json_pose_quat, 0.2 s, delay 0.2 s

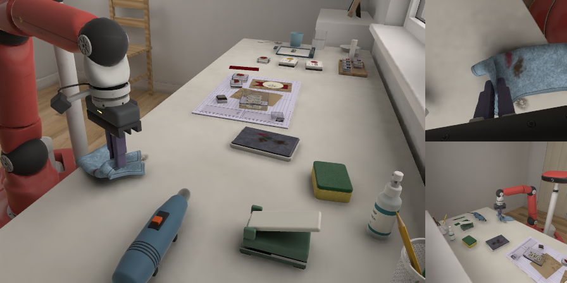R 444 187 789, 0 0 -100, -95 -32 0, 7. Camera 1025 84 1134, -78 42 -47, 45 89 3
{"arm": {"position": [0.444, 0.187, 0.789], "rotation": [0.002, -0.811, 0.585, 0.000], "gripper": 0.007}}

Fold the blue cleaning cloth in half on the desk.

{"arm": {"position": [0.412, 0.177, 0.872], "rotation": [0.021, -0.813, 0.581, -0.017]}}
